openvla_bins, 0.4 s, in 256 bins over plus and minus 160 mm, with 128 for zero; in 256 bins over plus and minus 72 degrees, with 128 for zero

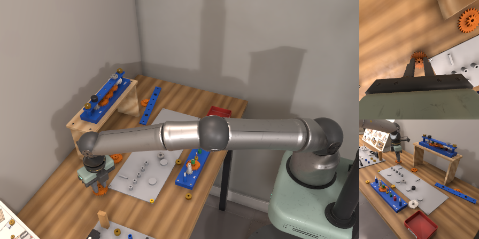R -272 227 1236, -6 69 73, 72 -48 51, 22. Camera 1025, -2 -74 -67

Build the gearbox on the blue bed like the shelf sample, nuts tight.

195 96 134 128 139 138 0
